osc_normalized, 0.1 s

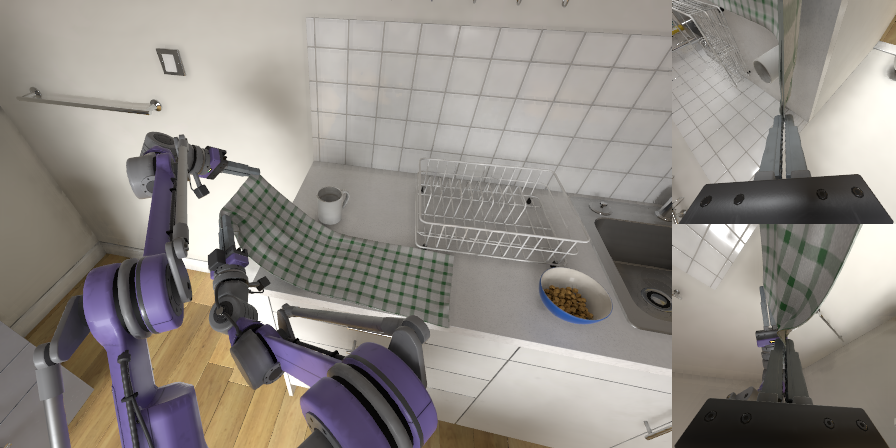R 518 394 188, 86 48 16, -27 71 -66, 3. L 705 399 199, 62 -56 -55, 0 70 -72, 3. Camera 37 18 707, 71 16 -69, 22 -98 0

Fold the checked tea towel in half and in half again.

[0.001, 0.000, 0.055, 0.037, 0.005, 0.028, 1.00, 0.001, 0.003, 0.059, 0.000, 0.000, 0.000, 0.88]
